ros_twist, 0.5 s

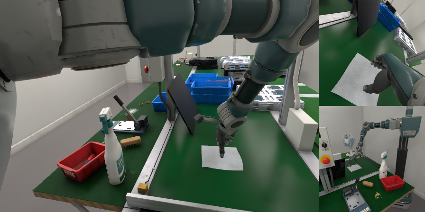R 291 -634 37, 1 0 -100, 73 -68 0, 70, tips 15 5 124, 21 89 126, 4 89 126, -12 90 122, -28 92 108. Camera -157 -122 485, 82 -45 -36, -51 -86 -7

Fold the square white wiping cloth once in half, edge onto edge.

twist: {linear: {x: -0.001, y: 0.006, z: -0.024}, angular: {x: -0.01, y: 0.00, z: 0.03}}
gripper: {position: 0.070}
thumb: {thumb_x: 0.000, thumb_y: 0.000, thumb_z: 0.000}
index: {index_x: 0.000, index_y: 0.000, index_z: 0.000}
middle: {middle_x: 0.000, middle_y: 0.000, middle_z: 0.000}
ring: {ring_x: 0.000, ring_y: 0.000, ring_z: 0.000}
little: {little_x: 0.000, little_y: 0.000, little_z: 0.000}
